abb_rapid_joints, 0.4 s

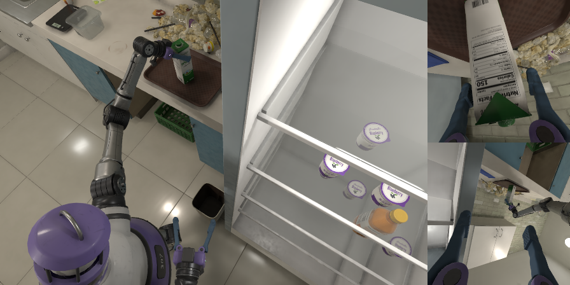R joints 109 38 -84 135 -126 27 -119, 336 67 215, 26 94 -21, -96 27 0, 100. L joints 8 80 40 62 64 -76 -12, 400 858 152, 67 37 -64, -48 88 0, 100. Torso joints 145. Camera 402 -76 1010, 5 45 -89, 98 -20 -4
T_ROB_R: MoveAbsJ [108.9,38.4,-84.2,135.2,-126.2,27.1,-118.7], vmax, fine, tool0;
T_ROB_R: g_MoveTo 99.5;
T_ROB_L: MoveAbsJ [8.4,80.3,39.8,62.3,64.1,-76.0,-11.6], vmax, fine, tool0;
T_ROB_L: g_MoveTo 100.0;
Set_torso [145.2];

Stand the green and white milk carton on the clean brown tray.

T_ROB_R: g_MoveTo 100.0;
T_ROB_L: MoveAbsJ [9.5,79.0,49.1,68.0,58.8,-86.1,-11.5], vmax, fine, tool0;
